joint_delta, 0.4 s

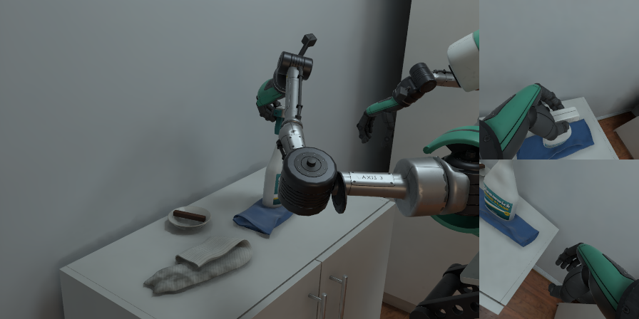R joints 107 78 -80 138 70 -78 58, 451 -207 146, 0 1 -100, 100 7 0, 41, tips 15 19 124, 21 75 125, 4 75 125, -12 75 121, -28 77 109. L joints 102 48 -64 104 80 -68 73, 581 63 271, -1 -61 -79, -100 -5 5, 23, tips 15 -24 125, 20 -62 126, 4 -63 125, -13 -57 121, -27 -56 108. Torso joints 165. Camera -179 1214 693, 57 -73 -38, -78 -62 2

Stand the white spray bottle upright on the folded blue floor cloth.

R500500500500500500500501t500500500i500500500m500500500r500500500l500500500 L501499500499501498499526t500512500i501482500m500482500r500477500l499477501
